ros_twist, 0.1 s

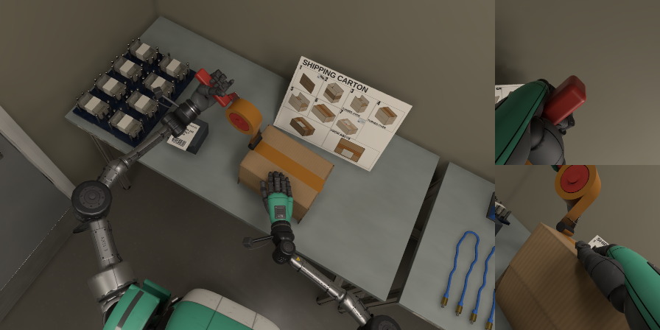R 551 55 974, 57 28 -77, 68 37 63, 5, tips 46 97 88, 19 116 119, 2 118 122, -16 114 120, -33 104 102. L 731 320 1233, 41 -59 70, -90 -17 39, 53, tips -10 29 109, 20 -41 64, 5 -37 65, -8 -32 62, -24 -82 96. Base. Camera 96 20 2122, 41 12 -91, 44 -90 8

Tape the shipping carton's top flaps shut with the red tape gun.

right_twist: {linear: {x: 0.000, y: 0.000, z: 0.000}, angular: {x: 0.00, y: 0.00, z: 0.00}}
right_gripper: {position: 0.000}
right_thumb: {thumb_x: 0.000, thumb_y: 0.000, thumb_z: 0.000}
right_index: {index_x: 0.021, index_y: 0.001, index_z: -0.001}
right_middle: {middle_x: 0.023, middle_y: -0.006, middle_z: -0.003}
right_ring: {ring_x: 0.019, ring_y: -0.010, ring_z: -0.001}
right_little: {little_x: 0.000, little_y: 0.000, little_z: 0.000}
left_twist: {linear: {x: 0.001, y: 0.034, z: -0.014}, angular: {x: 0.02, y: 0.00, z: -0.01}}
left_gripper: {position: 0.054}
left_thumb: {thumb_x: 0.000, thumb_y: 0.000, thumb_z: 0.000}
left_index: {index_x: 0.000, index_y: 0.000, index_z: 0.000}
left_middle: {middle_x: 0.000, middle_y: 0.000, middle_z: 0.000}
left_ring: {ring_x: 0.000, ring_y: 0.000, ring_z: 0.000}
left_little: {little_x: 0.000, little_y: 0.000, little_z: 0.000}
cmd_vel: {linear: {x: 0.001, y: -0.001}, angular: {z: -0.01}}
